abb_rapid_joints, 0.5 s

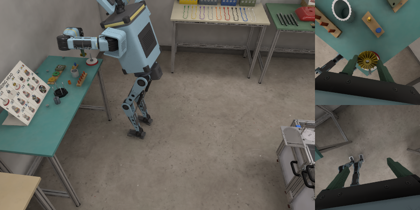R joints -11 117 19 135 98 -64 54, 330 -332 992, 0 1 -100, 0 -100 -1, 110. L joints 113 28 -105 105 -89 77 -58, 446 100 946, 0 1 -100, 71 -71 -1, 55. Torso joints 467. Base. Camera -827 1626 2107, 25 -67 -70, -94 -34 -2
T_ROB_R: MoveAbsJ [-11.4,117.0,19.0,135.1,98.4,-63.8,54.5], vmax, fine, tool0;
T_ROB_R: g_MoveTo 110.0;
T_ROB_L: MoveAbsJ [113.3,27.9,-104.8,105.1,-89.1,77.3,-58.3], vmax, fine, tool0;
T_ROB_L: g_MoveTo 55.5;
Set_torso [467.1];
Set_base [0.0,0.0,0.0];

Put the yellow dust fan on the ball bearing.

T_ROB_L: MoveAbsJ [112.0,19.6,-103.6,105.2,-90.2,77.3,-55.1], vmax, fine, tool0;
T_ROB_L: g_MoveTo 45.5;
